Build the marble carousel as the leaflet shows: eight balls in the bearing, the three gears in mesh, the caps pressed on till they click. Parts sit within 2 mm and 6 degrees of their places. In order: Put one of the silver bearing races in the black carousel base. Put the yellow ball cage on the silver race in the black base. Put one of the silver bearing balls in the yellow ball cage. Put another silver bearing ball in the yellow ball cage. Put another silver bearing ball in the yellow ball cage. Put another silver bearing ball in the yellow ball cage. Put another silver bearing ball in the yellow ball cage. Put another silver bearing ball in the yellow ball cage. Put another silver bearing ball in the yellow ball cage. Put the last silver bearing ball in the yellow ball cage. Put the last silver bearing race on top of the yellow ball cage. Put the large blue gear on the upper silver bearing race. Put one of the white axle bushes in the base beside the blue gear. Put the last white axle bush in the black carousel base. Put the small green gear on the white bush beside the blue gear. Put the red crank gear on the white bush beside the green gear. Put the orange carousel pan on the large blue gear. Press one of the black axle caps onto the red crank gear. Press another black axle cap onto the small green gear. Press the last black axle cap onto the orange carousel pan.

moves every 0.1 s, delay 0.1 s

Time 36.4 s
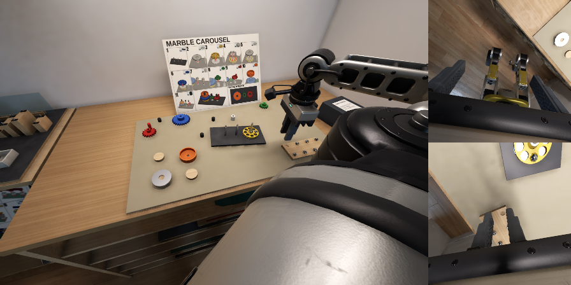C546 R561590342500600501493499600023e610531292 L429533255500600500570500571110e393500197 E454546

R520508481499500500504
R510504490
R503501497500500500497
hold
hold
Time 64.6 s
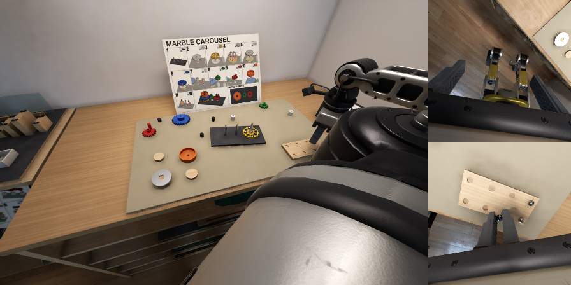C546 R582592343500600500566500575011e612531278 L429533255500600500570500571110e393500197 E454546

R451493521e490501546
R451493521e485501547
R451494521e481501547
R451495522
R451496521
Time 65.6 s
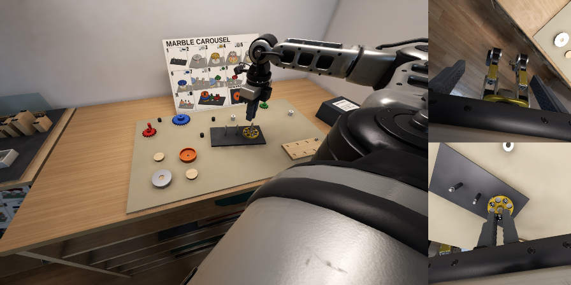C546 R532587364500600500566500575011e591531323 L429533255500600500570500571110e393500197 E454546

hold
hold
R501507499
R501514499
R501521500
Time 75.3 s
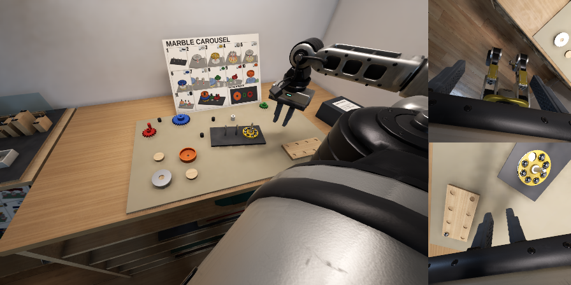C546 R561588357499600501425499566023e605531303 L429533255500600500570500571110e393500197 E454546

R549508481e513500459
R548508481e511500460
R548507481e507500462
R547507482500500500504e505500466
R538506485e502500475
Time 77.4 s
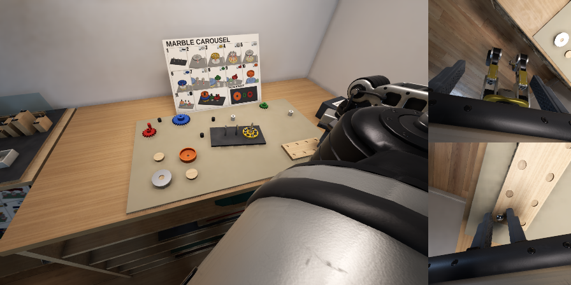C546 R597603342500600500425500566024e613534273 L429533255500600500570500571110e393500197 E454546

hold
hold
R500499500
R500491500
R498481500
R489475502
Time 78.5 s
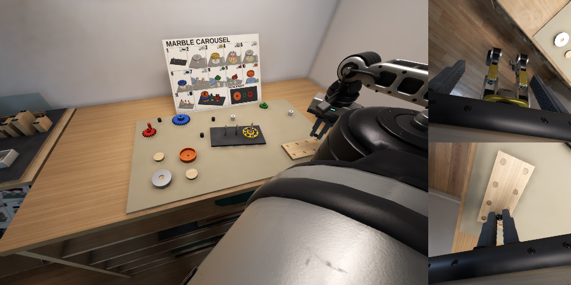C546 R583591346500600500425500566011e612531280 L429533255500600500570500571110e393500197 E454546

R451495511
R451495511e488502539
R451495511e485504540
R451495511
R451497511
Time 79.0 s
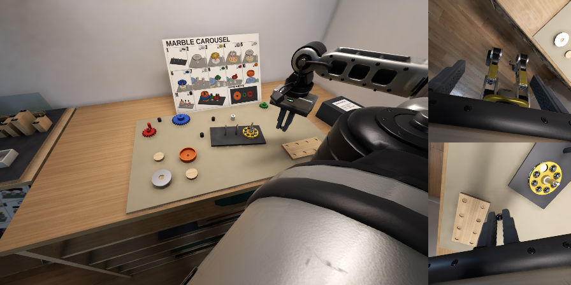C546 R555588352500600500425501566011e606531301 L429533255500600500570500571110e393500197 E454546

R454499510
R464499508
R475499505
R487500503
hold
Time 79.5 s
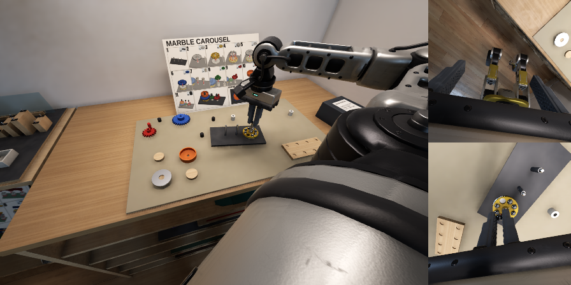C546 R533587356500600500425500566011e595531319 L429533255500600500570500571110e393500197 E454546

hold
hold
R501506499
R501514499
R500521500
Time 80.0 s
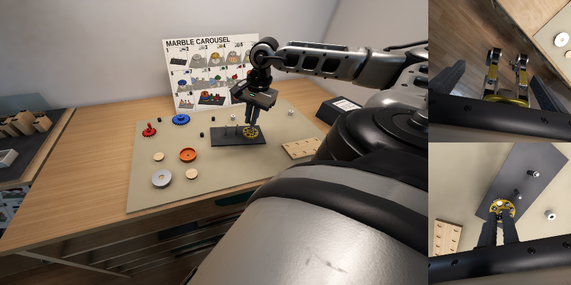C546 R532588357500600500425500566011e594531320 L429533255500600500570500571110e393500197 E454546

R500525500
R500521500
R500513500
R500506500
hold
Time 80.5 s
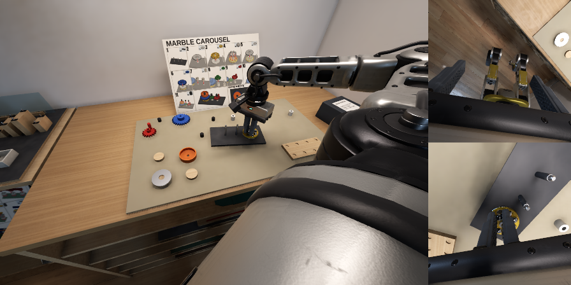C546 R532599357500600500425500566011e594531321 L429533255500600500570500571110e393500197 E454546

hold
hold
R500500500500500500514
R500500500500500500507
hold
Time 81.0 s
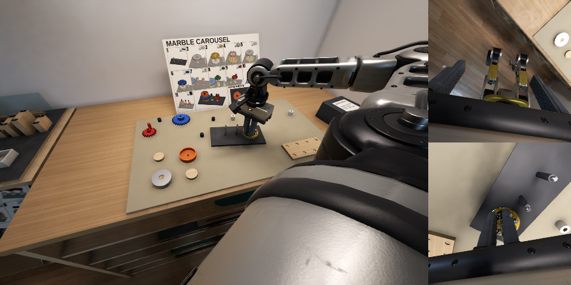C546 R533599357500600500425500566012e594531321 L429533255500600500570500571110e393500197 E454546

hold
R500498500
R500490500
R500480500
R498472499
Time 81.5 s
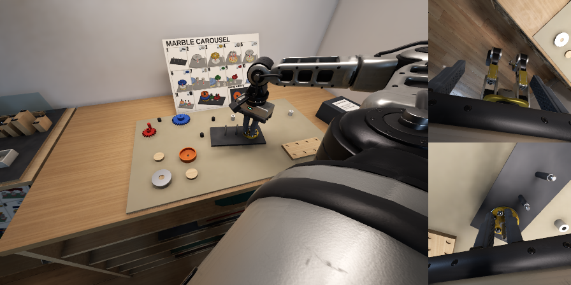C546 R533597357500600500425500566018e594531320 L429533255500600500570500571110e393500197 E454546

R494470496
R483480489500505500500
R471493482500510500500
R462500477500512500500
R459502474500513500505
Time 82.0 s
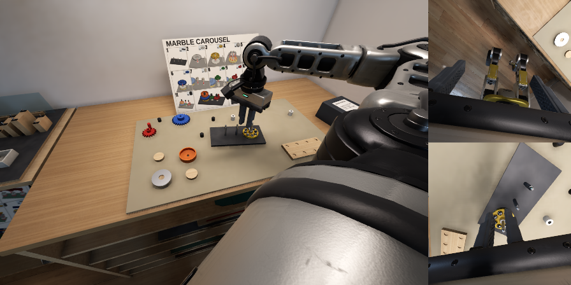C546 R525586352500600500430500571018e591531323 L429533255500600500570500571110e393500197 E454546

R458504473500513500500
R457505473500514500513e465500525 Le500500501
R457505473500515500500e461498524
R457505473500515500510
R458506473500515501500
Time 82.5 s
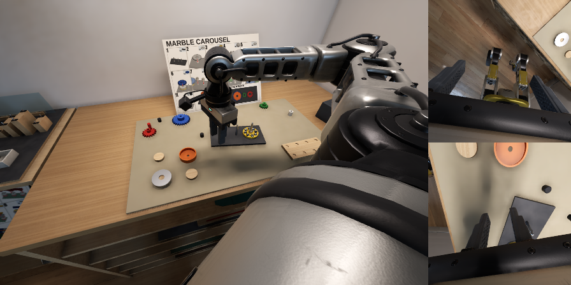C546 R499588336501600500453500588044e568532339 L429533255500600500570500571110e393500197 E454546

R458506473500514501510
R458506473500514501500
R457506474500514501510e448501509
R458506474500514500500
R460506474500514500505
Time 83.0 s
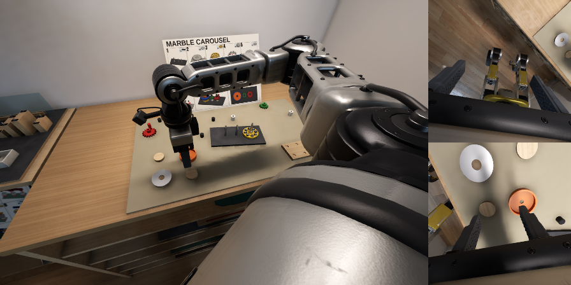C546 R478591322500600500476500597064e546533345 L429533255500600500570500571110e393500197 E454546

R468505479500511501500
R478503486500507501500
R489501493
hold
hold
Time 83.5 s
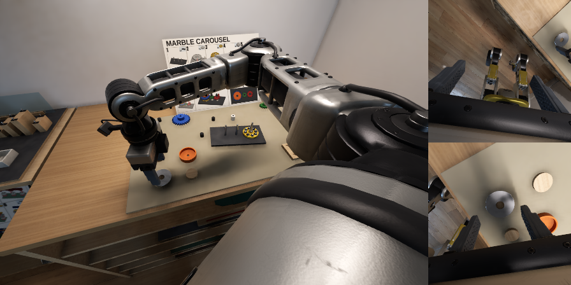C546 R463593312500600500493500600069e527535345 L429532255500600500570500571110e393500197 E454546

hold
R500506501
R500513501500501500500
R500519501
R500521501
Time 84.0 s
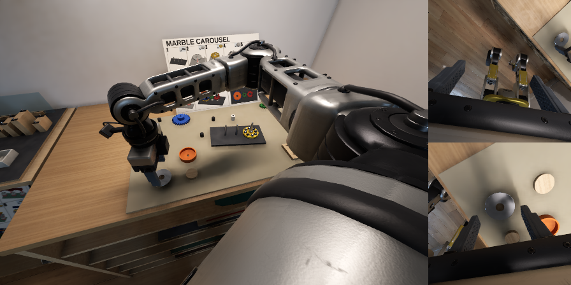C546 R463596313500600500493500600069e527536345 L429532255500600500570500571110e393500197 E454546

R500518501
R500512501
R500505500
hold
R499500500500500500460
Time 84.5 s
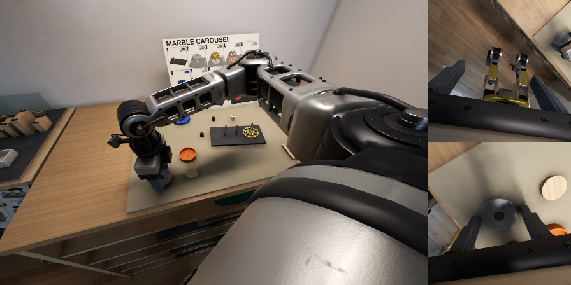C546 R463604313500600500494500600069e527540344 L429532255500600500570500571110e393500197 E454546

R500500500500500500460
R500500500500500500460
R500500500500500500490
R500498500500500500490
R501488500500500500490
R503478502
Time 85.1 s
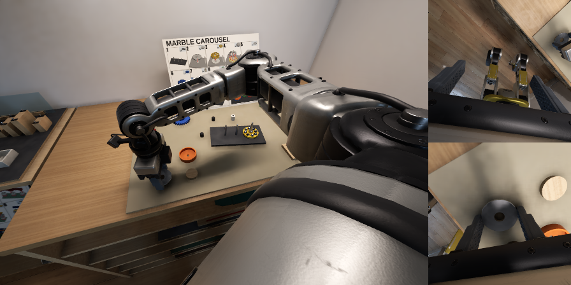C546 R463604313500600500494500600057e527540344 L429532255500600500570500571110e393500197 E454546

R514475509
R526476518
R536483525
R543490528
R546493529e555493493
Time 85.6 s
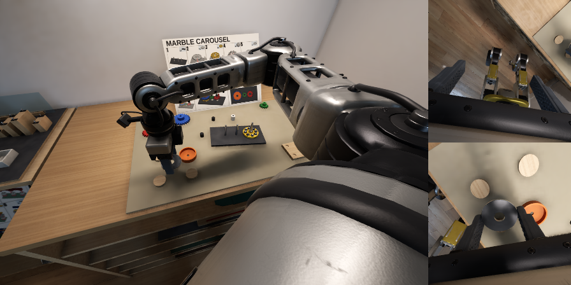C546 R473592320500600500494500600057e541534345 L429532255500600500570500571110e393500197 E454546

R546493530e555491489
R545494530
R545494530
R545495530
R545496530
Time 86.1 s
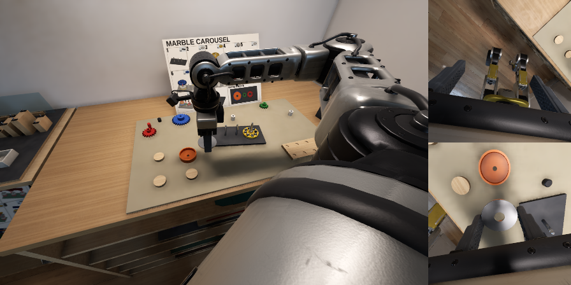C546 R499588337500600500493500600057e571532338 L429533255500600500570500571110e393500197 E454546

R546498530
R546499530
R546500530
R544500529
R535500523
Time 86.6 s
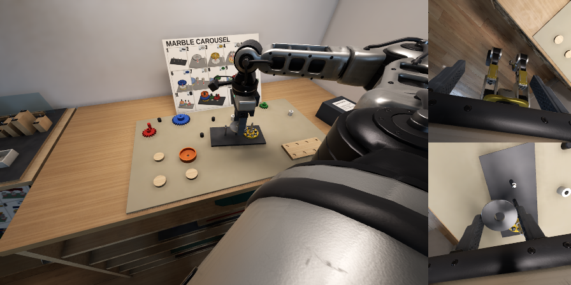C546 R524587353500600500494500600057e590531324 L429533255500600500570500571110e393500197 E454546

R524500516
R512500509
R504499503
hold
hold
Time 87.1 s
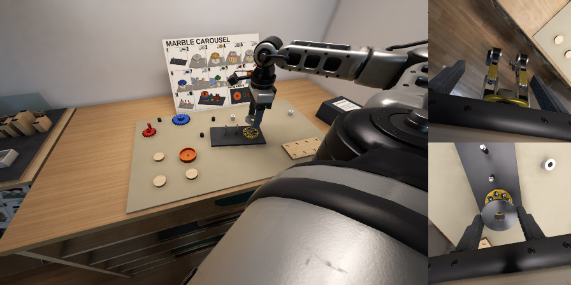C546 R536587361500600500494500600057e595531319 L429533255500600500570500571110e393500197 E454546

R499500500
hold
R499500500499500500500
R499500500
R499500500
hold
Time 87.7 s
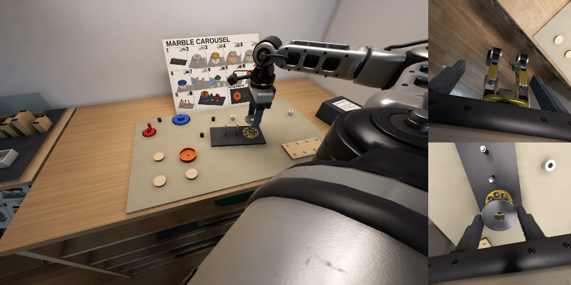C546 R536587361500600500493500600057e594531320 L429533255500600500570500571110e393500197 E454546

hold
R500508500
R500516499
R501522499
R501523500
R500518500
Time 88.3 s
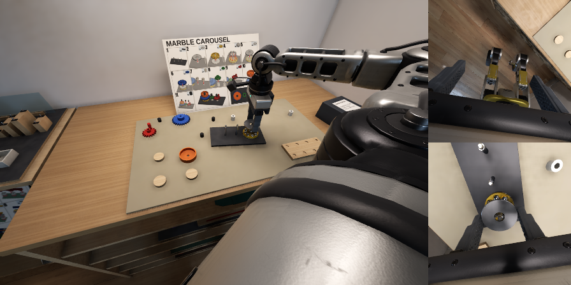C546 R536594361500600500493500600057e594531320 L429533255500600500570500571110e393500197 E454546

R500512500
R500506500
hold
hold
R500500500500500500515
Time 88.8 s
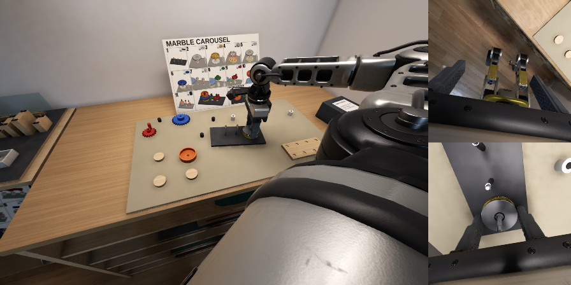C546 R536600361500600500494500600057e594531321 L429533255500600500570500571110e393500197 E454546

R500500500500500500511
hold
hold
R500495500
R500486500
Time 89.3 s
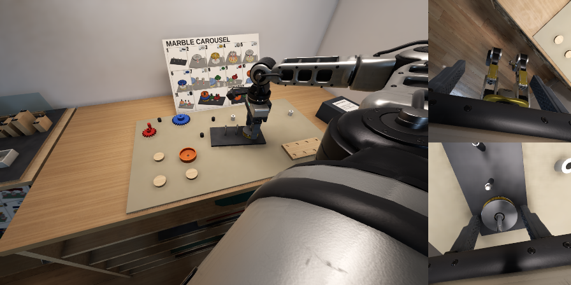C546 R536600361500600500494500600068e594531321 L429533255500600500570500571110e393500197 E454546

R496476502
R489467504
R478471508
R465485512
R456496515
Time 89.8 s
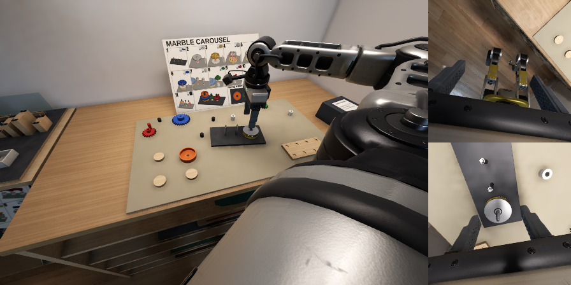C546 R531587363500600500494500600068e591531324 L429533255500600500570500571110e393500197 E454546

R453501517e461500529 Le500500500
R453502517
R453501517
R453504516501500500496
R453505517
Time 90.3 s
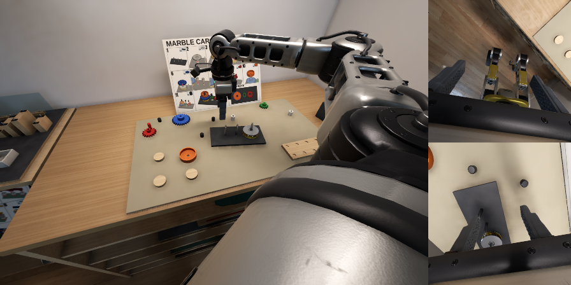C546 R505586372500600499494501600068e569531339 L429533255500600500570500571110e393500197 E454546

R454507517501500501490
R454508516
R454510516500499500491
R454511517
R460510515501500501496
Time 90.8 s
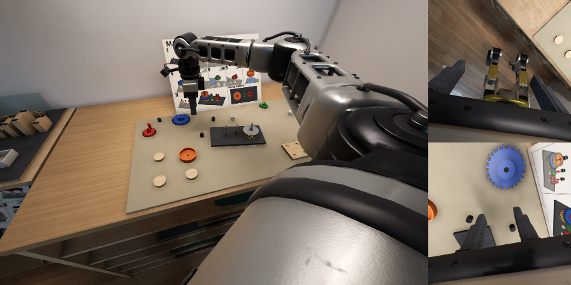C546 R479590381500600499493501600046e541533345 L429533255500600500570500571110e393500197 E454546

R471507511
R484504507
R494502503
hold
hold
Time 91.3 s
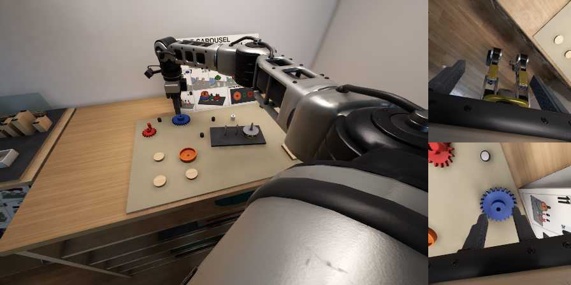C546 R465593386500600500493500600042e524535344 L429533255500600500570500571110e393500197 E454546

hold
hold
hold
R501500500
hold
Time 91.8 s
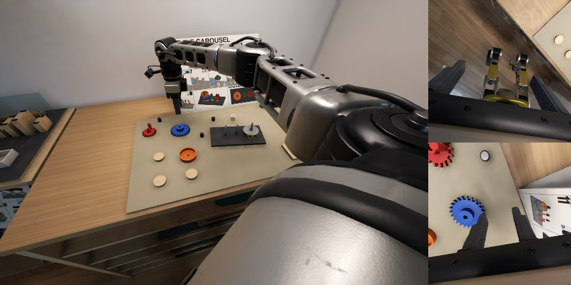C546 R466593386500600500493500600042e524535344 L429533255500600500570500571110e393500197 E454546

hold
hold
R501500489
R503500475
R505501461
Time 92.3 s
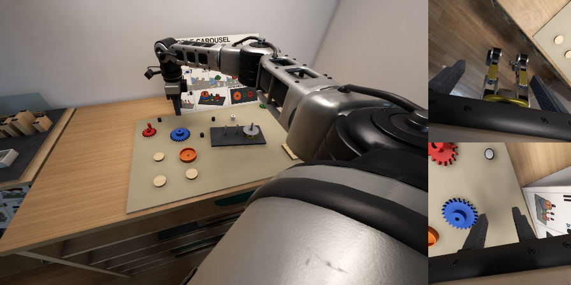C546 R466593383500600500493500600042e526535344 L429533255500600500570500571110e393500197 E454546

R506501452e526496503
R505500457
R504499469
R502500484
hold
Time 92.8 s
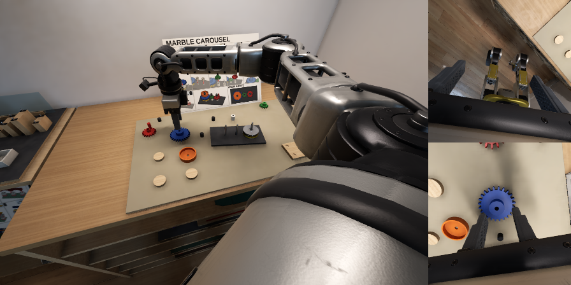C546 R469593362499600501493499600042e539533345 L429532255500600500570500571110e393500197 E454546

hold
hold
hold
hold
R500510500500504499500
R500521500500507499500
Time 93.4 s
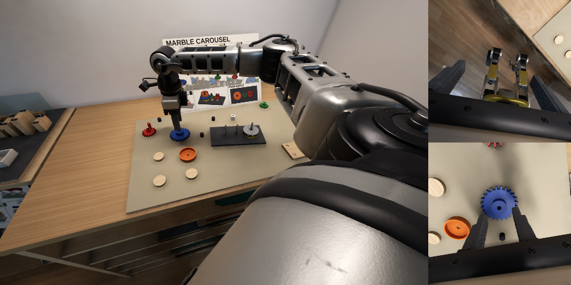C546 R469593362500600500494500600042e539534345 L429532255500600500570500571110e393500197 E454546

R500523500500505500500
R500519500
R500511500
hold
hold
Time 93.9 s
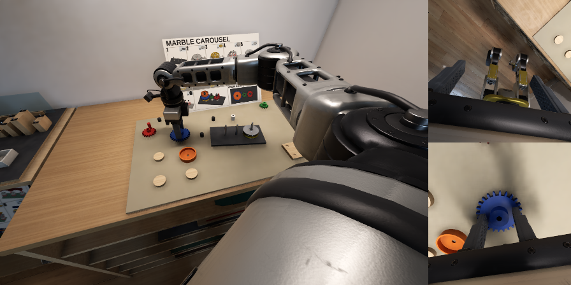C546 R469603362500600500500500600042e538537345 L429532255500600500570500571110e393500197 E454546

R500500500500500500460
R500500500500500500460
R500500500500500500460
hold
R500498500
R500490500
R501479500
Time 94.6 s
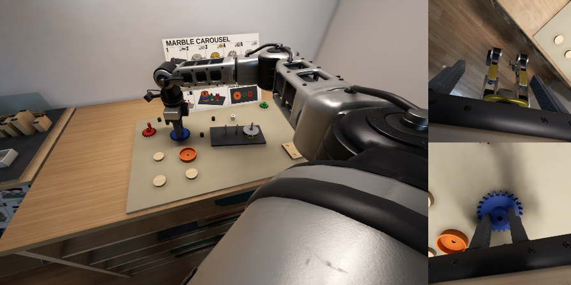C546 R469603362500600500500500600028e538537345 L429532255500600500570500571110e393500197 E454546

R508470500
R518467500
R532473499500499500500
R545482499499498500500
R551489500
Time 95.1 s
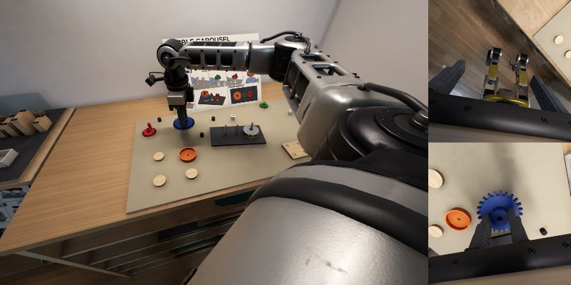C546 R477588362500600501500499600028e547532345 L429532255500600500570500571110e393500197 E454546

R551492500500499500500
R551495499500498499500
R552497499499498499500
R553499499499498500500
R553500499
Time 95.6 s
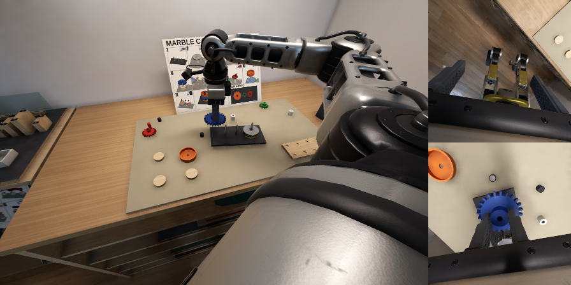C546 R505584361500600500496500600028e573531337 L429532255500600500570500571110e393500197 E454546

R552500500500499499500
R549500500500498499500
R540500499
R528500499
R514500500
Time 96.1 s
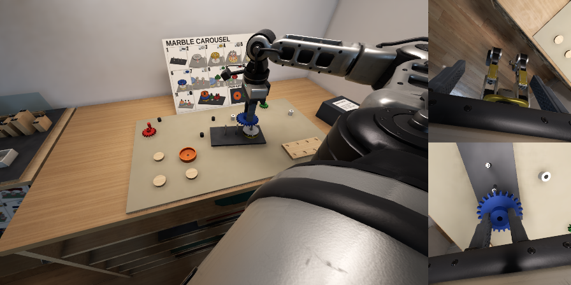C546 R532584361500600500493500600028e593531322 L429532255500600500570500571110e393500197 E454546

hold
hold
hold
R500506500
R500511500
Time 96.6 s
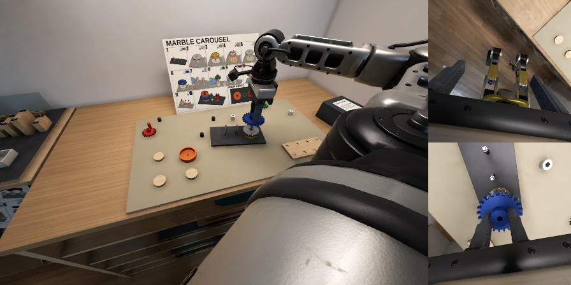C546 R536584361500600500493500600028e595531319 L429532255500600500570500571110e393500197 E454546

R500512500
R500510500
R500506500
R500502500500499500500
hold
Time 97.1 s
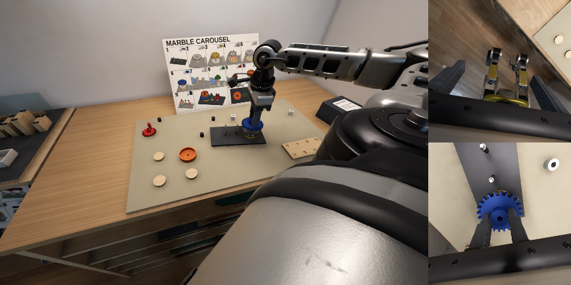C546 R536589361500600500493500600028e595531319 L429532255500600500570500571110e393500197 E454546

hold
R500506500
R500512500
R500514500
R500512500
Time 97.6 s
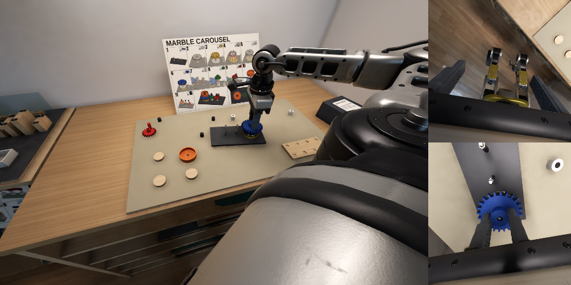C546 R536593361500600500493500600028e594531320 L429532255500600500570500571110e393500197 E454546

R500507500
hold
hold
R500501500500500500514
hold
hold
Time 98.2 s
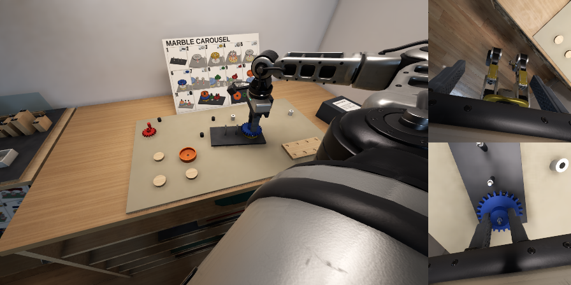C546 R536595361500600500493500600039e594531320 L429532255500600500570500571110e393500197 E454546

hold
R500494500
R500484500
R498478503
R494477510
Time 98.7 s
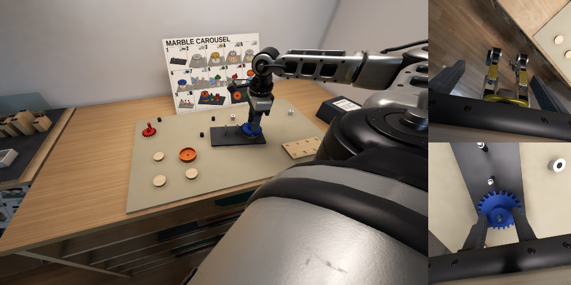C546 R536592361500600500493500600042e595530320 L429532255500600500570500571110e393500197 E454546

R488484521
R482496532
R478506540500501500493
R476514542e464501528
R479516537501500500487e468500523
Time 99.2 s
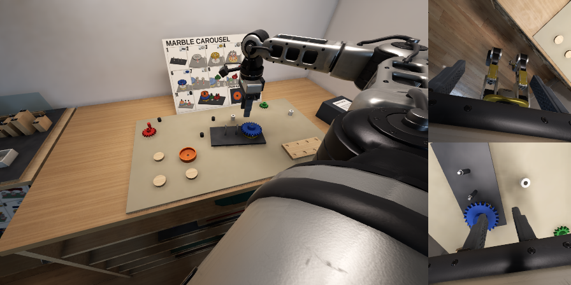C546 R528587374500600500493500600042e584532329 L429532255500600500570500571110e393500197 E454546

R485515527e476501516
R492511516
R497505506
hold
R500500500500500500500
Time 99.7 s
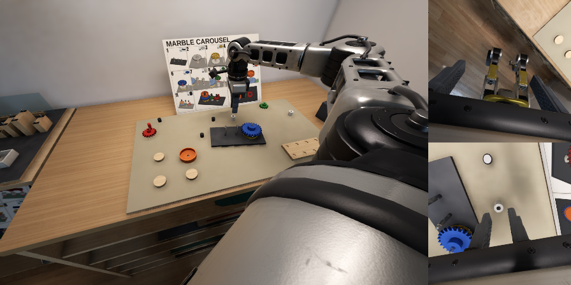C546 R521594387500600500493500600029e573533337 L429533255500600500570500571110e393500197 E454546

hold
hold
R500511499
R501522498
R501524499
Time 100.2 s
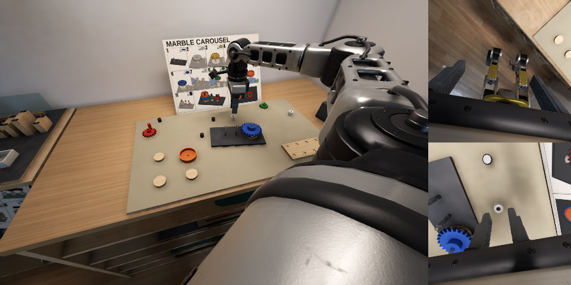C546 R521595387500600500493500600029e573533337 L429533255500600500570500571110e393500197 E454546

R500520500
R500511500
hold
R501500500
R500500500500500500471
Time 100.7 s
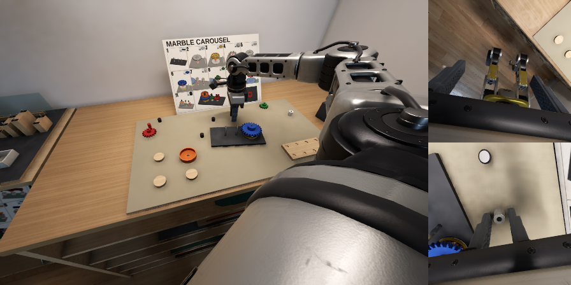C546 R522604387500600500493500600029e572535337 L429533255500600500570500571110e393500197 E454546

hold
R500500500
hold
R500499500
R500491500
R500481500
